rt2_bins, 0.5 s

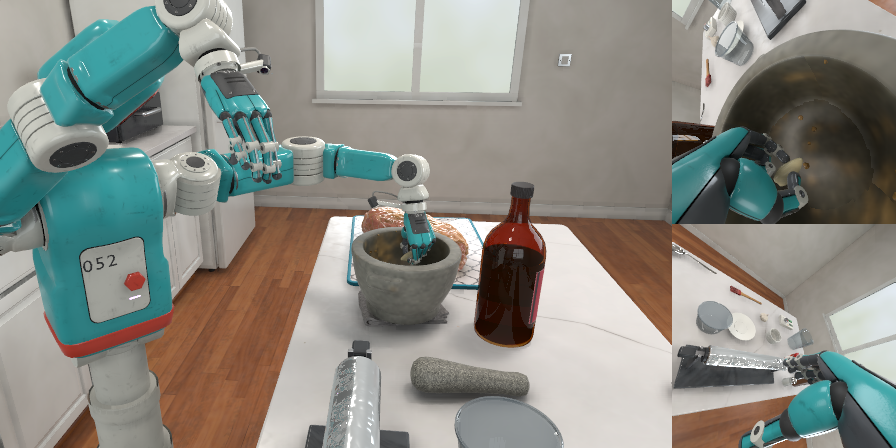R 375 76 371, 0 0 -100, 100 0 0, 63, tips 10 -8 81, 14 69 82, 3 70 83, -8 70 80, -19 69 68. L 235 471 100, -31 11 -94, -89 33 33, 5, tips 11 -19 72, 12 -39 73, 4 -29 43, -7 -28 39, -14 -27 35. Camera 815 -175 500, -72 59 -36, 63 77 0

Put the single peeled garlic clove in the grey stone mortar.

0 128 128 128 128 128 128 0 128 128 128 128 128 128 128 128 128 128 128 128 128 128 128 126 128 97 128 128 128 247 128 132 130 127 124 131 128 128 128 128 128 128 128 128 128
